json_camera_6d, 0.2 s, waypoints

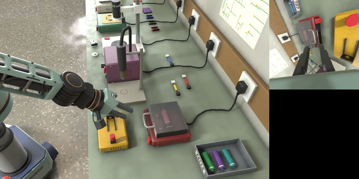R -16 84 741, 75 37 55, -64 63 44, 26. Camera 691, -1 -71 -70
{"arm": {"position": [-0.016, 0.084, 0.741], "rotation": [0.180, 0.686, -0.705, -0.641, 0.625, 0.445], "gripper": 0.026}}

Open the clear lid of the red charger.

{"arm": {"position": [-0.011, 0.085, 0.743], "rotation": [0.169, 0.692, -0.702, -0.626, 0.625, 0.465], "gripper": 0.026}}
